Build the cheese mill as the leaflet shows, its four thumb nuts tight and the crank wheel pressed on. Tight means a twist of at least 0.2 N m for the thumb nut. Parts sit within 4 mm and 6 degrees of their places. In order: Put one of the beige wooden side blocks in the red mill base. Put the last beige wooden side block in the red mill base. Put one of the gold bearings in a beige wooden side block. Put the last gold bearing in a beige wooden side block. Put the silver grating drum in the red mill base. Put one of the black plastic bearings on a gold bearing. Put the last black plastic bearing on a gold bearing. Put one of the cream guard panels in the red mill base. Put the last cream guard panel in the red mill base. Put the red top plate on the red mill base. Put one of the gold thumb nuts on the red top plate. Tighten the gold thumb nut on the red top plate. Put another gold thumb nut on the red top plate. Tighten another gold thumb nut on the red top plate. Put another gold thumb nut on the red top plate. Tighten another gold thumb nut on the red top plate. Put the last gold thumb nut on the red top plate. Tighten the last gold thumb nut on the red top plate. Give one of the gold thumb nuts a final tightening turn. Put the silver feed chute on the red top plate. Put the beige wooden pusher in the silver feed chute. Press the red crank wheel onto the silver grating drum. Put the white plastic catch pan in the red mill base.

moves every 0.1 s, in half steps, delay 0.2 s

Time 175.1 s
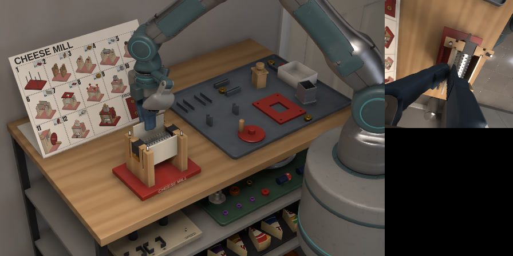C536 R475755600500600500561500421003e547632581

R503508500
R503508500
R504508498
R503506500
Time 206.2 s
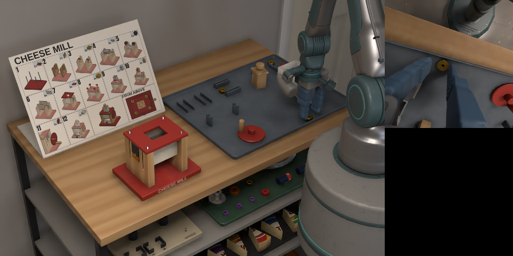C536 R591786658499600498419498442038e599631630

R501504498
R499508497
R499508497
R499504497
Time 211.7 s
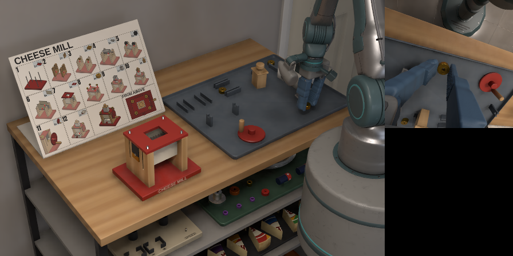C536 R589776657493600495419491442025e601625623

R498496496500498500500
R491490492500492500500
R481482485503484499500
R467470474503474500500
R455462466500468500500
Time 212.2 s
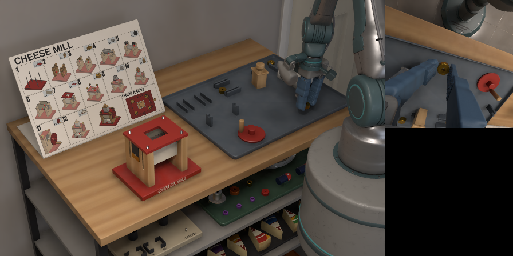C536 R587775655494600495423492437025e600624621

R450458463499464502500
R450458463499462501500
R451460464500462500500
R452462464500464500500
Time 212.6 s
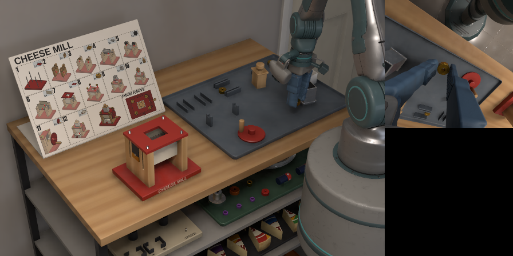C536 R577767649495600494441492420025e596618612

R452466465498464501500
R454472465498464501500
R454476465498464501500
R455480465498464501500
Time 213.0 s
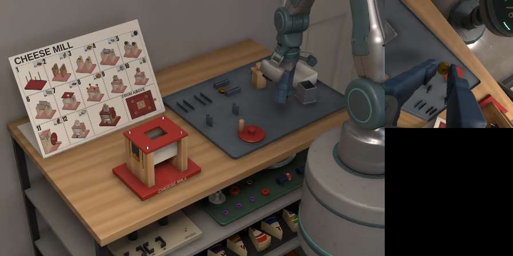C536 R567761641497600493464492407025e593615603

R454480465499462503500
R455480465501462502500
R455480466500464500500
R452480468500464500500
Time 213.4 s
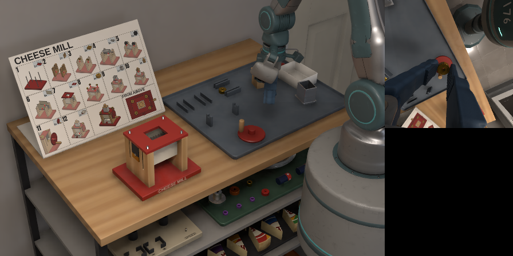C536 R557757634499600492490492401025e589613597

R452482467498464500500
R452482468498464502500
R454480467498464502500
R454480465500464502500
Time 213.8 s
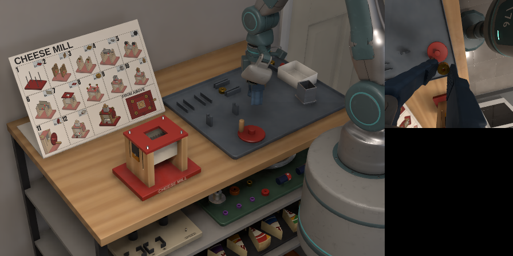C536 R547753628502600492517492402025e586613592

R455480462500464502500
R454480462500464500500
R454482463500464500500
R450482465499462502500
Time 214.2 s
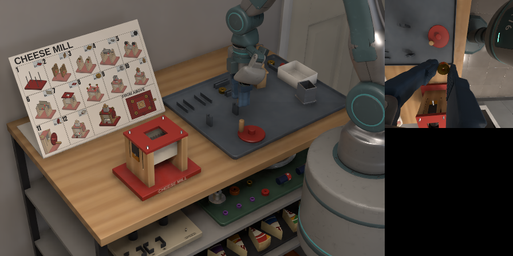C536 R537749620504600493542492410025e583612588

R452482467497462501500
R454480468497464501500
R455482466499464502500
R455486467499464502500
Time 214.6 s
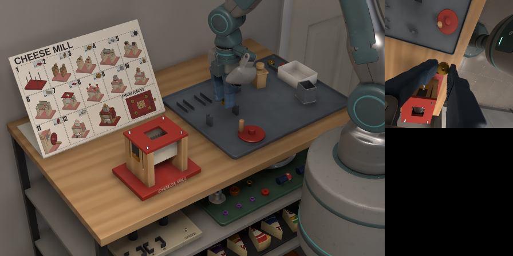C536 R527746613506600494565491424025e579613584

R456492465500464500500
R457498466500464500500
R457500468498464501500
R459498468500464503500
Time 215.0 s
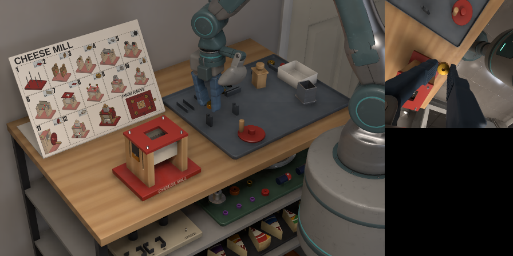C536 R517745606508600495582491444025e574614581

R460498466501464502500
R460498465501462502500
R461498467498462501500
R463498469498464501500
